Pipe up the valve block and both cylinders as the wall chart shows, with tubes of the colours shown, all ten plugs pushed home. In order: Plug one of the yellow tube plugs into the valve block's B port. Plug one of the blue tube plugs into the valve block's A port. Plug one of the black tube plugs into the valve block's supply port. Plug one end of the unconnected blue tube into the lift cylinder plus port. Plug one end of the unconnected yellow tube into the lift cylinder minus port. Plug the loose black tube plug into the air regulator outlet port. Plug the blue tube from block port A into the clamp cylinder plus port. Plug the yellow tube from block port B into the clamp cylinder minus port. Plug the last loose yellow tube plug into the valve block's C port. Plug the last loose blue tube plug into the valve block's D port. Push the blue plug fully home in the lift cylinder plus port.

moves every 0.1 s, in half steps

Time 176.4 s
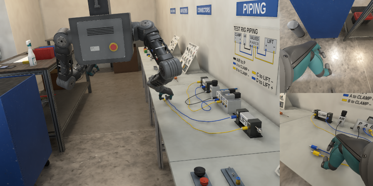C518 R533654677491591541598500522013t518528606i518567608m506543575r490541566e532574571 L398613752529580553584453526013t517473606i517433608m506456574r490459566e364602664

hold
hold
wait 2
R497504520500504493500
R494510538501508488500
R490520546503508490500
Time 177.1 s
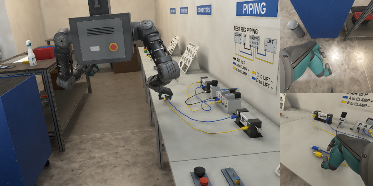C518 R532655681496591542598496519013t518528606i518567608m506543575r490541566e529579574 L398613752529580553584453526013t517473606i517433608m506456574r490459566e364602664

R495528539502506491500
R502530524
R500524513e499516517
R499514504
R500504500
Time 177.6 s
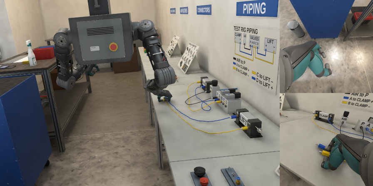C518 R532661687501590543598491516012t518528606i518567608m506543575r490541566e525586580 L398613752529580553584453526013t517473606i517433608m506456574r490459566e364602664

hold
Rt499504500i500495500
hold
Ri500495500
Rt500503500i500495500
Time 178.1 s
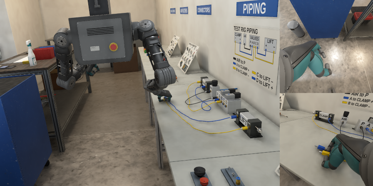C518 R532661687501590543598491516008t517531606i518564608m506543574r490541566e525586580 L398613752529580553584453526013t517473606i517433608m506456574r490459566e364602664

Ri500495500
Ri501495500
Rt501501499i501496498
Rt501509496i502489494m501500497r500500498
Rt502516492i503483490r500500497
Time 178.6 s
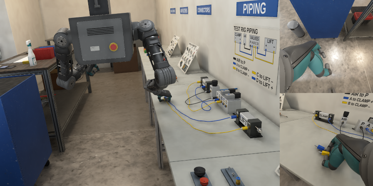C518 R532661687501590543598491516005t518532606i518561608m506543574r490541566e525586580 L398613752529580553584453526013t517473606i517433608m506456574r490459566e364602664

Rt502517492m500500497
Rt502517491i503484491m500500497r500500497
Rt502518490i503483490m500500497r500500497
Rm500500497
Rm500500497r500500497
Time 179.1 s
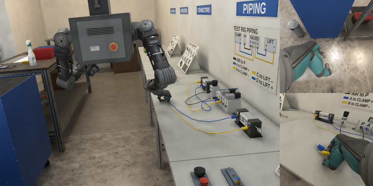C518 R532661687501590543598491516002t518534606i518559607m506543569r490541561e525586580 L398613752529580553584453526013t517473606i517433608m506456574r490459566e364602664

hold
Rm500500497r500501497
hold
Rm500500497r500501498
hold
R498500499m500501498r499501499
R500488500
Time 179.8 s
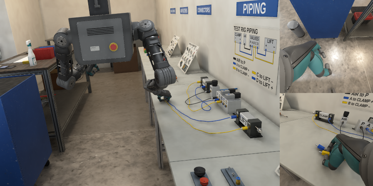C518 R532661687501590543598491516002t518534606i518559607m506544563r490542556e525586580 L398613752529580553584453526013t517473606i517433608m506456574r490459566e364602664

R501470498502502501500
R506450495503510502500
R513438490505522506500e485486481
R519436482508530509500e479486479
R527442475508534509500e492484481
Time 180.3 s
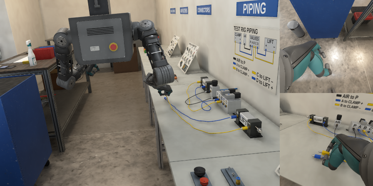C518 R534650686502589545600495505003t518534606i518559608m506544563r489543556e522583576 L398613752529580553584453526013t517473606i517433608m506456574r490459566e364602664

R535452467507536510500e507478480
R545460461509536512500e500474477
R548474456509536512500e494472475
R546486452509536512500e497472478
R548492451508536509500e503472480
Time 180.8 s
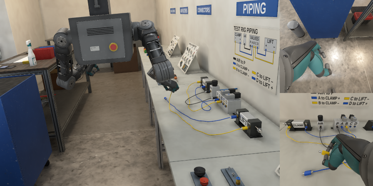C518 R546639674510586551595508469003t518534606i518559608m506544563r489543556e522576569 L398613752529580553584453526013t517473606i517433608m506456574r490459566e364602664

R549496452508536509500e492476481
R548502451509536512500e476480482
R546506447509538512500e468484483
R546506447507536510500e471488485
R549506449507536510500e468492489
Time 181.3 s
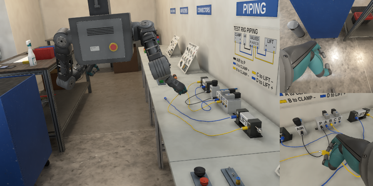C518 R558639662518583553580519443003t518534606i518559608m506544563r489543556e517570565 L398613752529580553584453526013t517473606i517433608m506456574r490459566e364602664

R550506450507536510500e458502496
R548508451509536512500e461504498
R549508449510536510500e476502499
R553508447508536509500e484502501
R552508449507536510500e489506504
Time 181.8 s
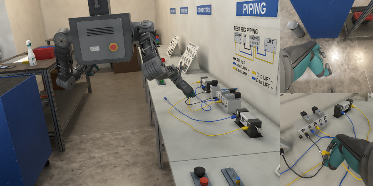C518 R573641647528581552552533421003t518534606i518559608m506544563r489543556e509570564 L398613752529580553584453526013t517473606i517433608m506456574r490459566e364602665

R546510452509536512500
R546510452509536512500e483522512
R548510451507536510500e488524516
R549512452507536510500e502522514
R552514454507534510500e509522517
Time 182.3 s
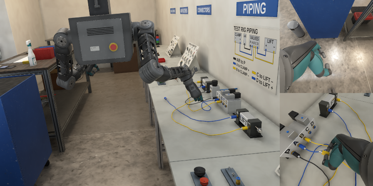C518 R586644634536580547519543412003t518534606i518559608m506544563r489543556e507575567 L398613752529580553584453526013t517473606i517433608m506456574r490459566e364602665

R558520454506528509500e510528520
R562524454504520505500e518522519
R562528462503510502500e529512512
R557526471e534506508
R545520484e530506507
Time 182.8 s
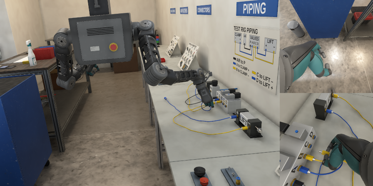C518 R602651623539580545503547412003t518534606i518559608m506544563r489543556e513579571 L398613752529580553584453526013t517473606i517433608m506456574r490459566e364602665

R531512496
R517504501498500499500
hold
hold
hold
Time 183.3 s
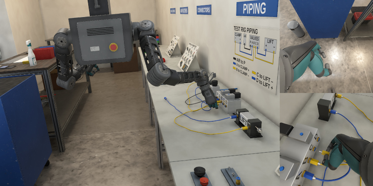C518 R607652622539581544503547412003t518534606i518559608m506544563r489543556e516580572 L398613752529580553584453526013t517473606i517433608m506456574r490459566e364602665

R508498499
R517498498500502500500
R518498499
R511500498
R506500499
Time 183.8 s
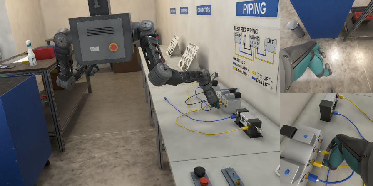C518 R610652622540581544503547412003t518534606i518559608m506544563r489543556e518581573 L398613752529580553584453526013t517473606i517433608m506456574r490459566e364602665

R503500500
R503502500
R502506501
R500506500
R500506500
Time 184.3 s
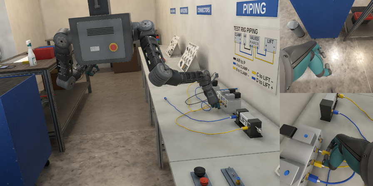C518 R610653622540581544503547412002t518534606i518559608m506544563r489543556e518581573 L398613752529580553584453526013t517473606i517433608m506456574r490459566e364602665

R503504500
hold
R506498499
R508494499
hold
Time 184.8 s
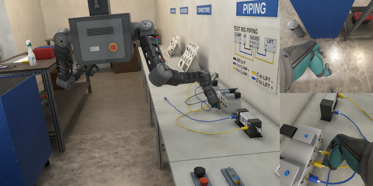C518 R611653622540581544503547412003t518534606i518559608m506544563r489543556e519581573 L398613752529580553584453526013t517473606i517433608m506456574r490459566e364602665

R507496500
hold
hold
R508498499
R516498499i504482488m500501500r500501500
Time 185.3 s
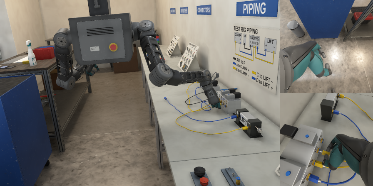C518 R611653622539581544503547412003t517534606i518559608m506544563r489543556e519581573 L398613752529580553584453526013t517473606i517433608m506456574r490459566e364602665

R520494500
R526492502e519496502
R529490502
R529488502
R530486503
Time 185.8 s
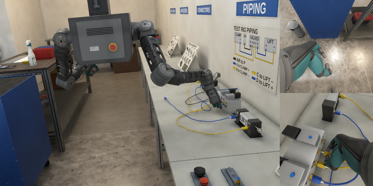C518 R613652622539581544502547412003t514535605i518560608m506545563r489543556e522581574 L397613752528580553584453526013t517473606i517433608m506456574r490459566e364602665

R532486504
R527490501
R526496499
R523496500
R519496502
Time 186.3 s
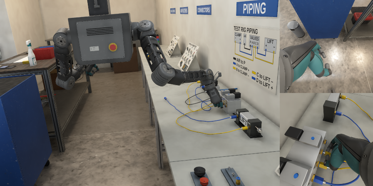C518 R615652622539581544502547412003t513535605i518560608m506545563r489543556e523581574 L397613752528580553584453526013t517473606i517433608m506456574r490459566e364602665

R512498501
R504502501
R498504499
R494506498
R492508497
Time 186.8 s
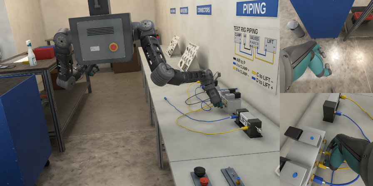C518 R614652622540580544503547412003t515534605i518559608m506545563r489543556e521581574 L398613752529580553584453526013t517473606i517433608m506456574r490459566e364602665

R491508498
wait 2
Rt503513493i503486492
Rt501505498i501495498
Rt500499500i500501500
Rt500496502i500503500
Rt499494501i499505500
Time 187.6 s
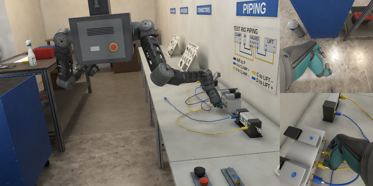C518 R614652622540580544503547412005t516533606i518560608m506545563r489543556e521581574 L398613752529580553584453526013t517473606i517433608m506456574r490459566e364602665

Rt500493501i499508500m500499505r500498504
Rt501494500i500505500m500498507r501497506
Ri500502500m500498507r501497507
Rt501501500m500500506r500499505
Rm500500505r500500504
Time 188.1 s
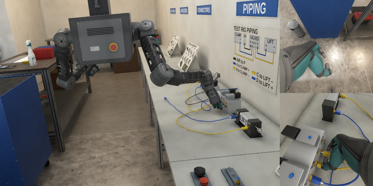C518 R613653622540581544503547412015t517525606i518567608m506543571r490540563e521582574 L398613752529580553584453526013t517473606i517433608m506456574r490459566e364602665

R498500499
R491498498
R483498499r500500501e490492493
R477498500
R479498501
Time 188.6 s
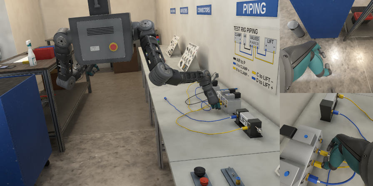C518 R610652622540581544503547412013t517527606i518566608m506543574r490540566e518580573 L398613752529580553584453526013t517473606i517433608m506456574r490459566e364601664

hold
hold
hold
R500500500t501505500i501495500
hold
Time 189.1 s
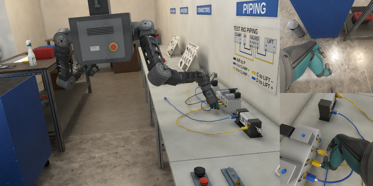C518 R608652622540581544503547412012t517527606i518566608m506543574r490540566e517580572 L398613752529580553584453526013t517473606i517433608m506456574r490459566e364601664

Ri500495500
Rt500502500i500495500
Ri500495500
Rt500502500i501495500
Rt500503500i501494500
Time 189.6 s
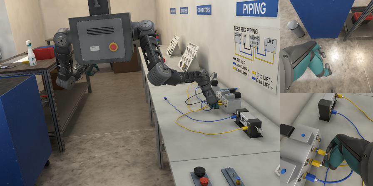C518 R608652622540581544503547412003t517533607i518558608m506543574r490540566e517580572 L398613752529580553584453526013t517473606i517433608m506456574r490459566e364601664

Rt500504500i500497500
Rt501504497i501495497m500500499r500500499
Rt501509494i502491494m500500497r500500497
Rt502513492i503488491
Rt501513492i502488492m500500497r500500497
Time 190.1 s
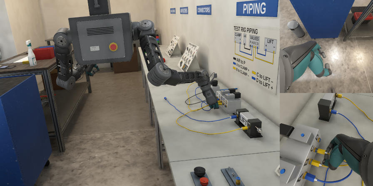C518 R608653622540581544503547412000t518537605i519552606m506543571r490540563e517581572 L398613752529580553584453526013t517473606i517433608m506456574r490459566e364602664

R504498501t501509496i502491495m500500497r500500497
R510494500t501506497i501493497m500500497
R517492501t501507497m500500497r500500497
R526488502500498500500t501509496i499491496m500500497r500501497
R529488502t502511495i502490495m500500497
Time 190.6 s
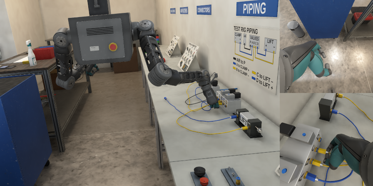C518 R609653622538581544502547412000t516539604i520550606m507544567r490541559e518581573 L397613752528580553584453526013t517473606i517433608m506456574r490459566e364601664

R533484503t503513493i502488493m500500497r500501497
R538482503t504515492i503487492m500500497r500501498
R540486500t504516491i503486491m500501498r500501498
R540488500r500501499
R540490500i503485491m500501499
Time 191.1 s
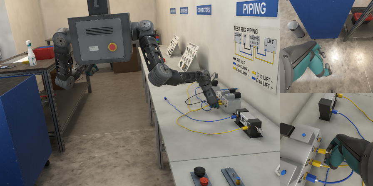C518 R609653622538581544502547412000t516541604i520550606m507544563r490543556e519581573 L396613752528580553585453526013t517473606i517433608m506456574r490459566e364601664

R540488503
R539484505
R535484504
R529486502i503485490
R520490500
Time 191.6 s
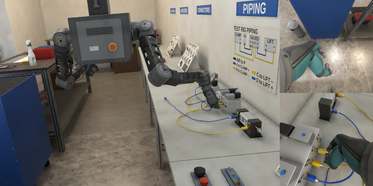C518 R609653622539581544502547412000t515541605i520550606m507545563r490543556e519581573 L397613752528580553585453526013t517473606i517433608m506456574r490459566e364602664

R513492500t505516490e502494494
R508494499i504484489
hold
Rt505517489
Ri504484488
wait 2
R512494501
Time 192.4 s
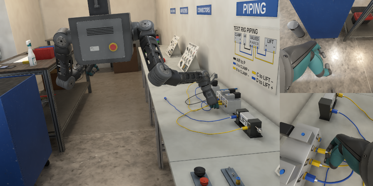C518 R609653622539581544503547412000t515541606i519550607m507545563r490543556e518581573 L397613752529580553584453526013t517473606i517433608m506456574r490459566e364602664

R516492502
R522488504
R528484506
R535482507
R539482505
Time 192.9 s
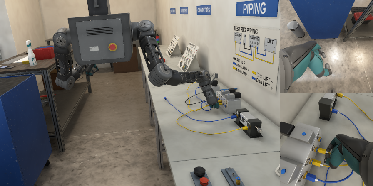C518 R609653623538581544502547412000t515541606i519550607m507545563r490543556e520581573 L397613752528580553585453526013t517473606i517433608m506456574r490459566e364602664

R540484500
R538486499
R536488499
R532488501
R532486504
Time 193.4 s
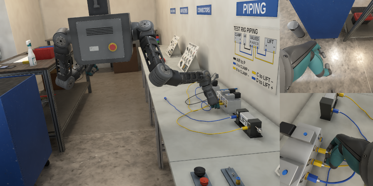C518 R610654623538581544502547412000t515541606i519550607m507545563r490543556e520581574 L397613752528580553585453526013t517473606i517433608m506456574r490459566e364602664

R528484503
R518484499
R512486494i504483487
R506490492t505517488
R503492492e499492492
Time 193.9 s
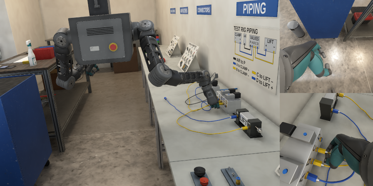C518 R610653623539581544503547412000t515541606i519549607m507545563r490543556e519582574 L397613753529580553584453526013t517473606i517433608m506456574r490459566e364602664

hold
Rt505518488
hold
R505494496
Ri504483486
hold
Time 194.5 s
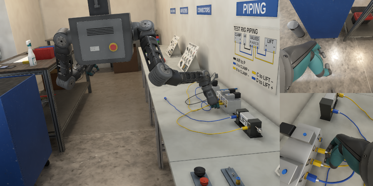C518 R609653623539581544503547412000t515541606i520549608m507545563r490543556e519581573 L398613753529580553584453526013t517473606i517433608m506456574r490459566e364602665

Rt505515489i503486488m500500501r500500501
Rt504505496i501498495m500499505r500499504
Rt502491500i498512500m500499510r500500507
Rt502486501i498516500m500500508r500498508
Rt502486502i498515501r500498506
Rt501490502i499510501m499500503
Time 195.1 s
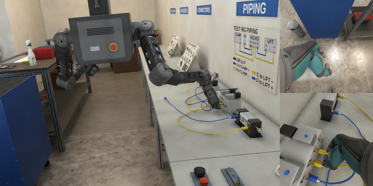C518 R610652622539581544503547412009t517530607i518564607m507544572r490541565e519581573 L398613752529580553584453526013t517473606i517433608m506456574r490459566e364602665

R500500500t500497500i499503500
Rr500500501
Rt500501499i500499500m500500501
R500500500
Ri500499500
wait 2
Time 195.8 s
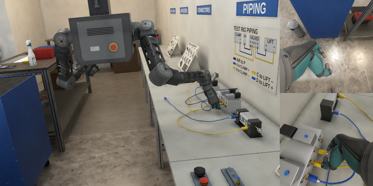C518 R610652622539581544503547412013t517527607i517567608m506543574r490540566e519581573 L398613752529580553584453526013t517473606i517433608m506456574r490459566e364602665

R489482494
R474466491
R462458494497488498500
R454458508495476494500
R450464520494468491500e455472476
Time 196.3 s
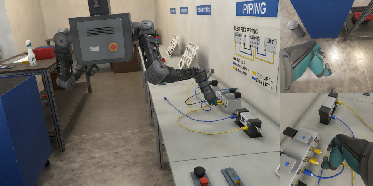C518 R603644622537581546512545411013t517527607i517567608m506543574r490540566e512576568 L398613752529580553584453526013t517473606i517433608m506456574r490459566e364602665

R450472530494466491500e468464473
R451480535494464491500e481460473
R452482539494462491500e493456472
R451488541494462491500e497462478
R453492542494464491500e487478487
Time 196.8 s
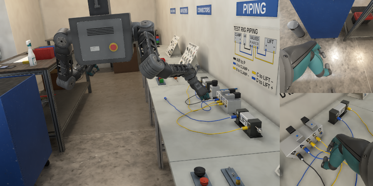C518 R591639630529581552541538417013t517527607i517567608m506543574r490540566e507566561 L398613752529580553584453526013t517473606i517433608m506456574r490459566e364602665

R455492546494464491500e477494497
R456492547494462491500e476500502
R456494547494462491500e476502502
R456496544494464491500e478502503
R454498548494464491500e483502502
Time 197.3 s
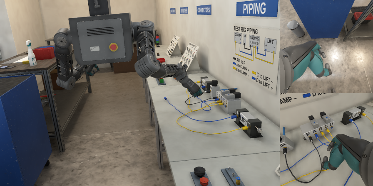C518 R577637644516582555572528437013t517527607i517567608m506543574r490540566e501566561 L398613752529580553584453526013t517473606i517433608m506456574r490459566e364602665

R454500550494464491500e492502501
R454500548494464491500e496500502
R455500546493464492500e496500499
R455504546493462492500
R454506548494462491500
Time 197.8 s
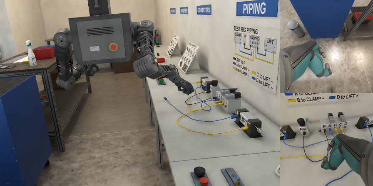C518 R565637655506584554590519460013t517527607i517567608m506543574r490540566e500566562 L398613752529580553584453526013t517473606i517433608m506456574r490459566e364602665

R455508549494464491500e527504501
R455510549494464491500e536506502
R459514547494464491500
R458516546494464491500
R458520546494462491500e550512510
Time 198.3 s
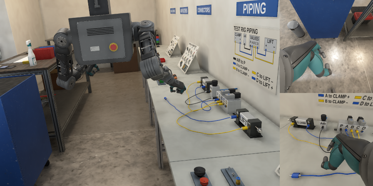C518 R552640669495587548600508496013t517527607i517567608m506543574r490540566e507569563 L398613752529580553584453526013t517473606i517433608m506456574r490459566e364602665

R460522545493462492500e582506512
R463528542493464492500e591508519
R461532541494466491500e569516525
R461538538496474495500
R466538535497486498500
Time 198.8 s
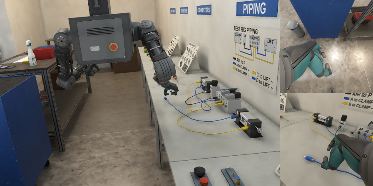C518 R541649680488590541596501526013t517527607i517567608m506543574r490540566e524573568 L398613752529580553584453526013t517473606i517433608m506456574r490459566e364602664

R474534528498494499500
R481526518
R488514509
hold
R500500500
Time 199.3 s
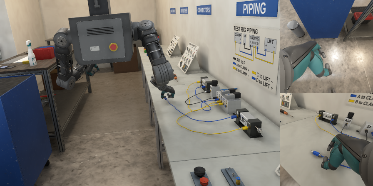C518 R536654684488591540596500529013t517527607i517567608m506543574r490540566e522579572 L398613752529580553584453526013t517473606i517433608m506456574r490459566e364602664

hold
R500502503
R495506519500506500500e495520516
R489512537502512501500e496538535
R486524545502512501500e504544544
R488532539500510500500e500542543
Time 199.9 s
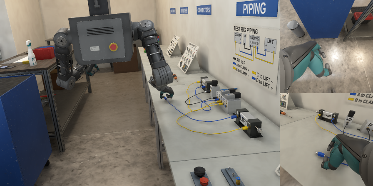C518 R535657691490590541597501523013t517527607i517567608m506543574r490540566e522586578 L398613752529580553584453526013t517473606i517433608m506456574r490459566e364602664

R495530524
R497526510
R500514503
hold
Rt500504500i501496500
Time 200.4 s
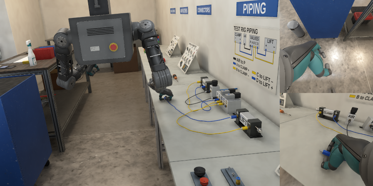C518 R534662694491590542598500520013t518527606i517566607m506543574r490540566e521590583 L398613752529580553584453526013t517473606i517433608m506456574r490459566e364602665

hold
hold
Rt499503500i500496500
Ri500496501
Rt499498501i500496501
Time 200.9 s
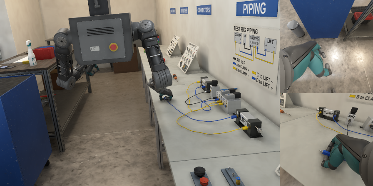C518 R534662694491590542598500520007t518531606i518562607m506543574r490540566e521590583 L398613752529580553584453526013t517473606i517433608m506456574r490459566e364602665

Rt500501499i500498499
Rt500509496i501492495m500500497r500500497
R497506498t501516492i502487491
Rt502517492i503486492m500500497r500500497
Rt502517492i503486493m500500497r500500497
